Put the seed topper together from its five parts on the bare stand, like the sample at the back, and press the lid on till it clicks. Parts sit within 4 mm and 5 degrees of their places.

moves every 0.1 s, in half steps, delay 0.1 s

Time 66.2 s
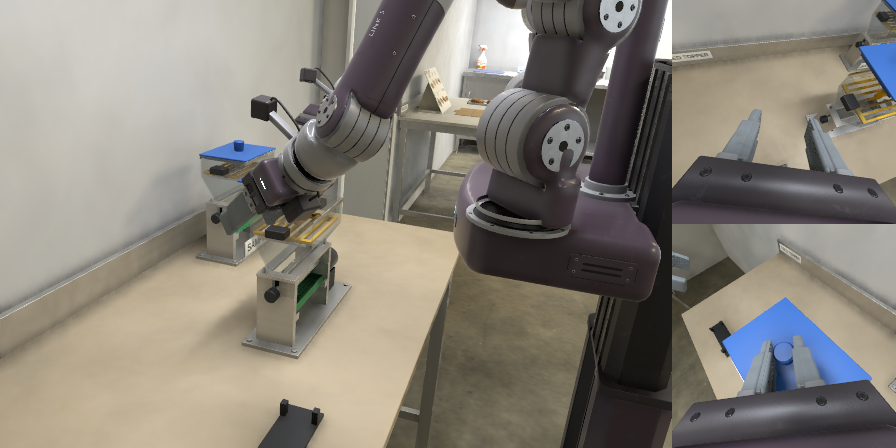C519 R487566499442564450435500576025e561474521 L476568432446567551569500573056e543470416

R513524500
hold
hold
hold
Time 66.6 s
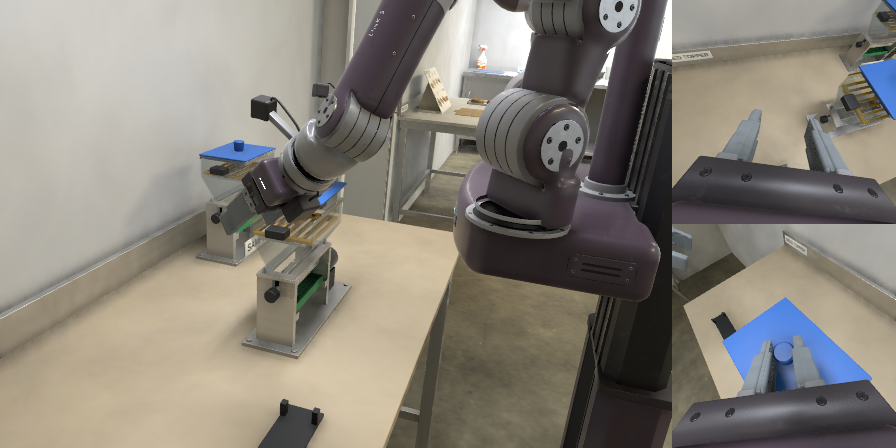C519 R489570499442564449434500575025e560476521 L476568432446567551569500573056e543470416

hold
R502502499
R499506498500502500500
R496508497
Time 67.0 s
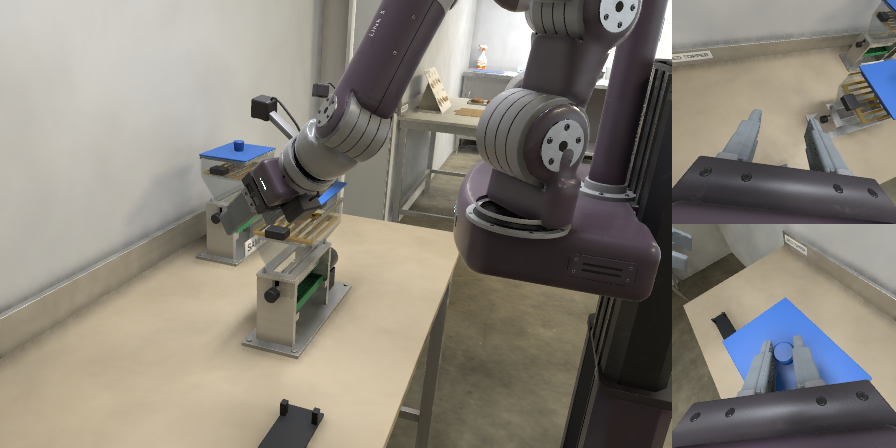C519 R489571499442564449434500575025e560476521 L476568432446567551569500573056e543470416

R496508497
R499508498
R500508500502502499500
R502508499
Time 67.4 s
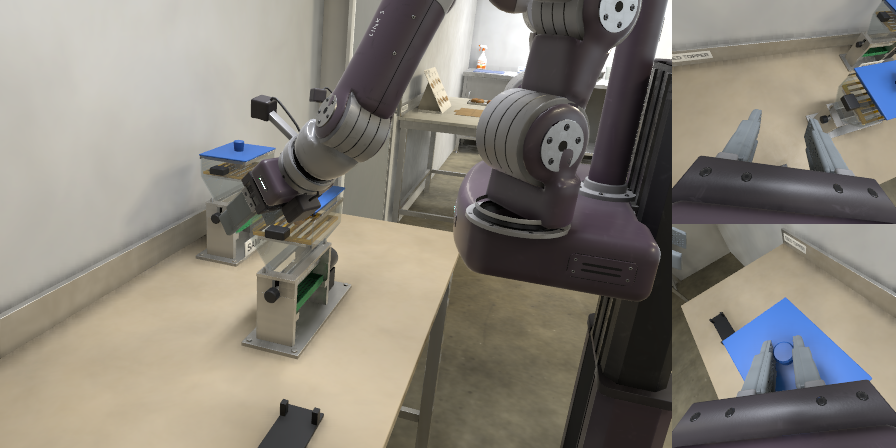C519 R488573498442564450434500575025e558477521 L476568432446567551569500573056e543470416

R503508501
R503508501
R503508501
R503508501
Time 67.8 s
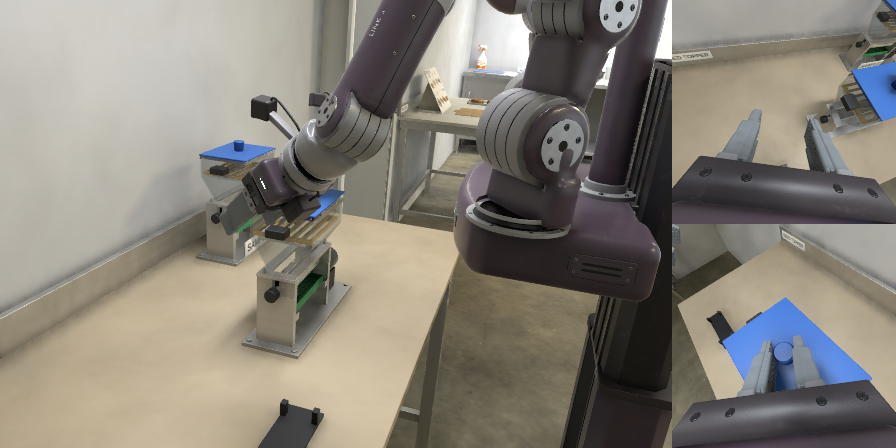C519 R488575498442565451435500576025e557479521 L476568432446567551569500573056e543470416

R503508501
R503506501
R504508500
R504510500499500498500
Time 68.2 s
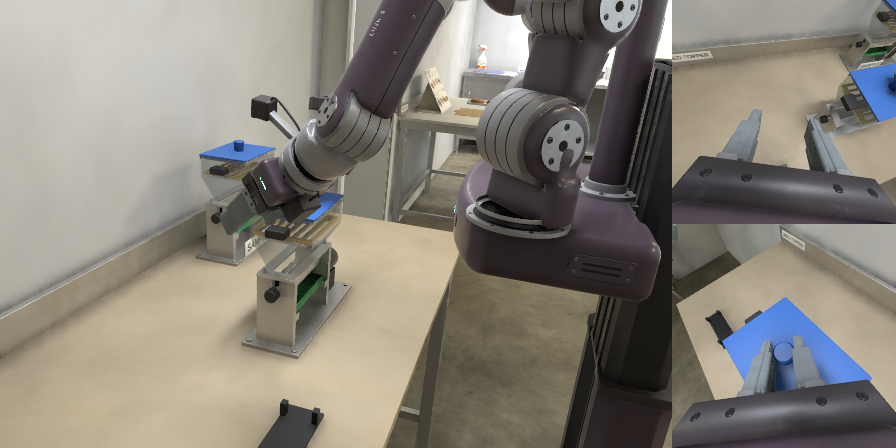C519 R488576498442564450435500576025e557480521 L476568432446567551569500573056e543470416

R503512501
R504514500
R504516500
R504516500
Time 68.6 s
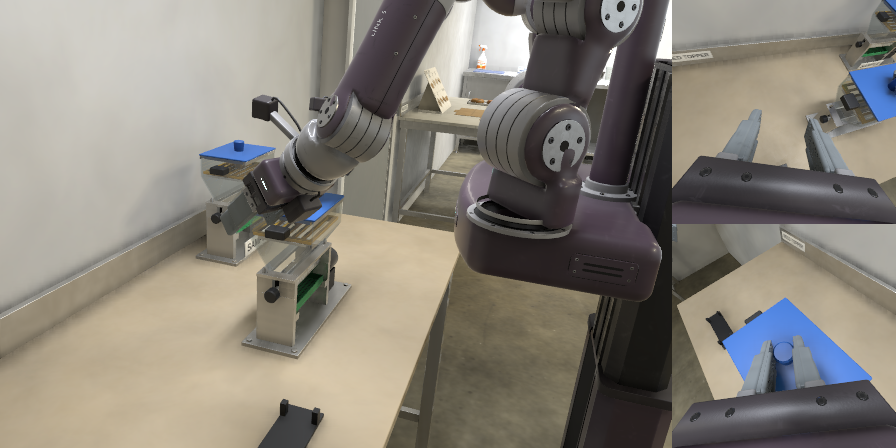C519 R488576498441564450435500576025e556480521 L477568432446567551569500573056e543470416

R501500502500500500500
R503500501501500497500
hold
hold
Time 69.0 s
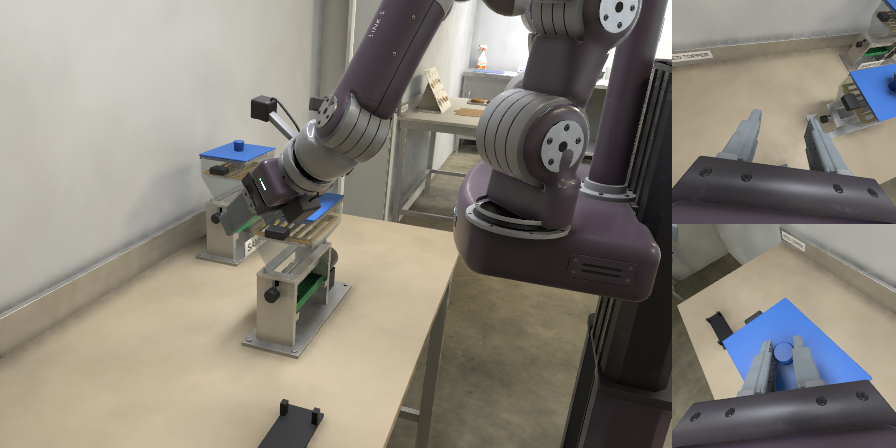C519 R488576498442564450435500576025e557480521 L476568432446567551569500573056e543471416

hold
hold
R502500499500500500525
R502500499499500498500
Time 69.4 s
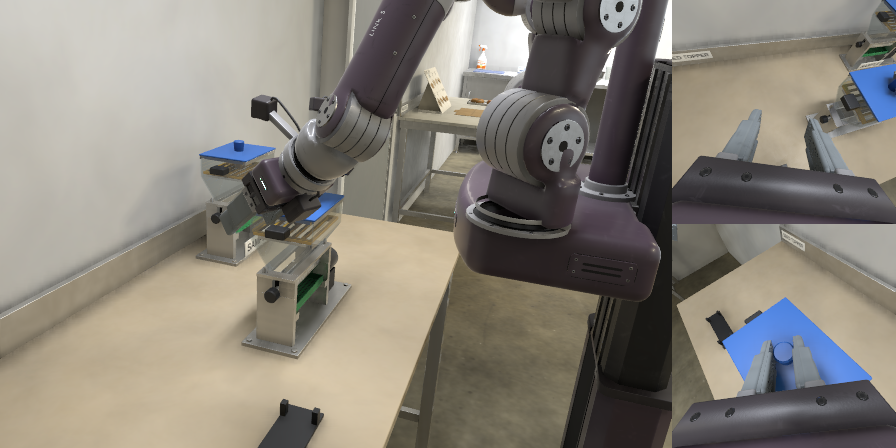C519 R488576498442564450435500576025e557480521 L476568432446567551569500573056e543470416

hold
R503498501
hold
R503486501
R502470499500500500505
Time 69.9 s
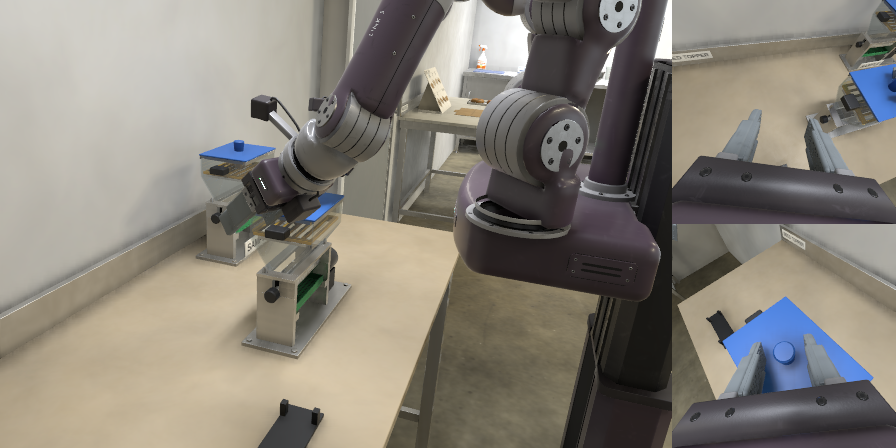C519 R488577498442564450435501576050e557479521 L476568432446567551569500573056e543470416

R507448505
R518432513502500499511
R535426529e551444503 Le500502500
R550428542500500500510
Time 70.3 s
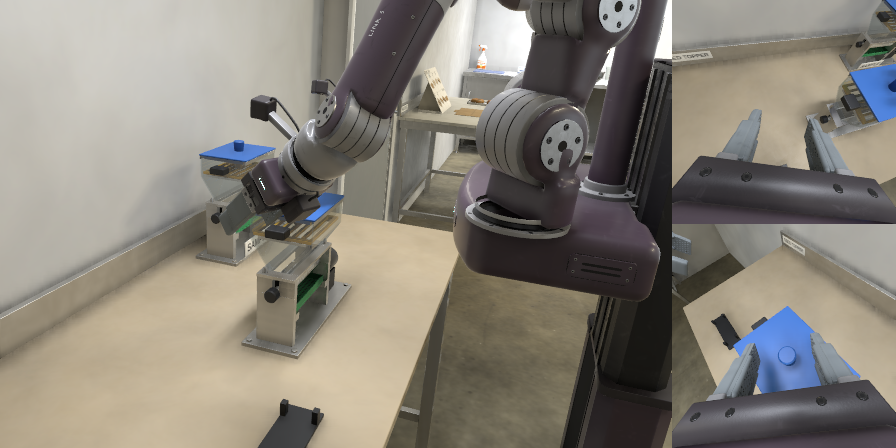C519 R489567499442565450435500576066e562473520 L476568432446567551569500573056e543470416

R559430549
R559436549500498500504
R550448540
R534462527499498498500
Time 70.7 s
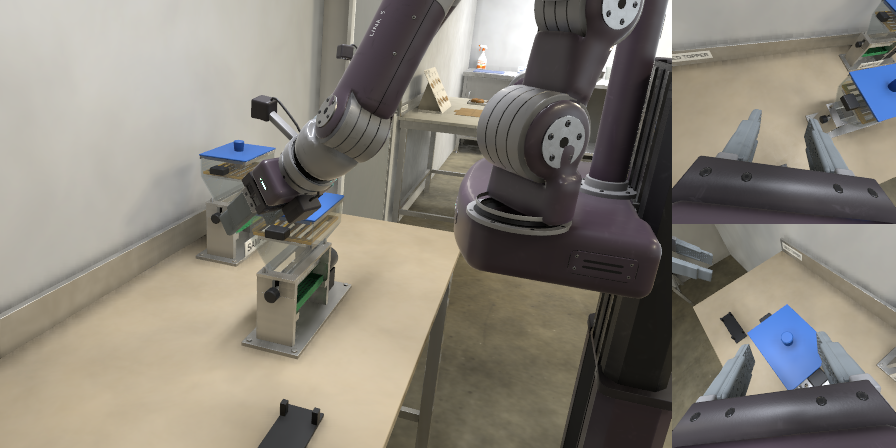C519 R501552509441564451435500576080e576463521 L476568432446567551569500573056e543471416

R520478517
hold
R503498501
hold
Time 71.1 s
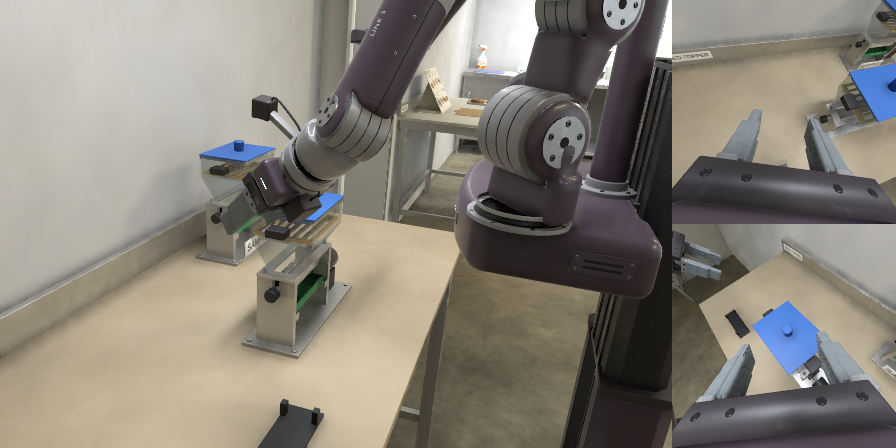C519 R506547513442565450435500576080e582460520 L476568432446567551569500573056e543471416

hold
hold
hold
hold
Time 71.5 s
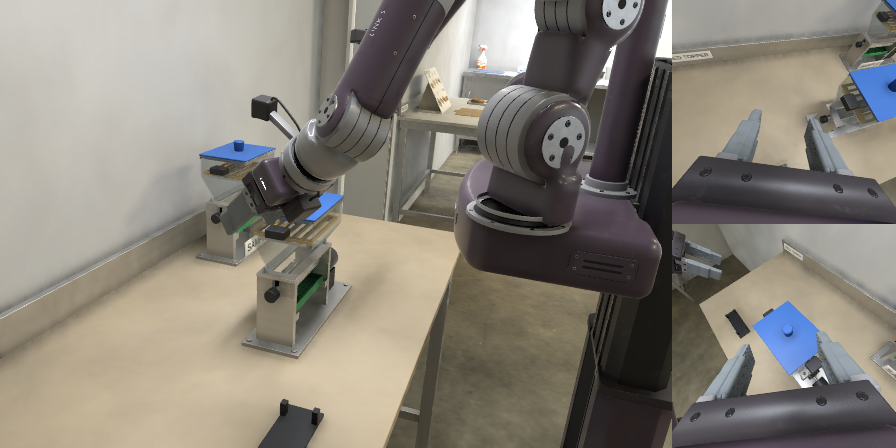C519 R506547513442565450435500576080e582460520 L476568432446567551569500573056e543471416

hold
hold
hold
hold
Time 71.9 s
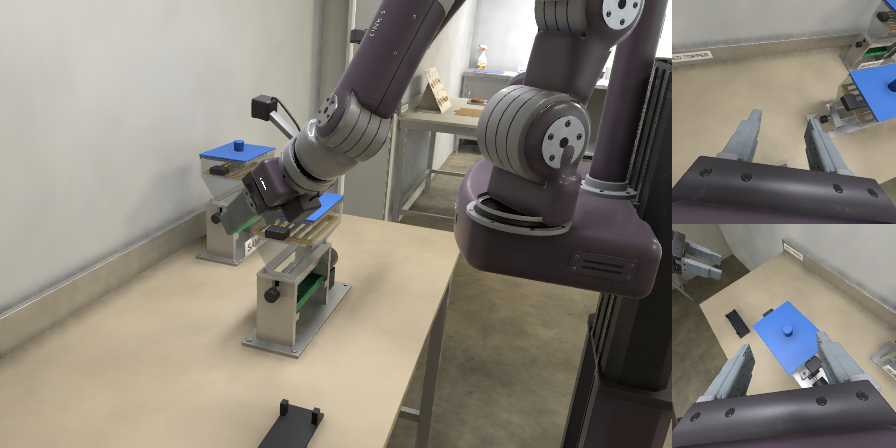C519 R505547513443565450435501576080e582460520 L476568432446567551569500573056e543471416

done
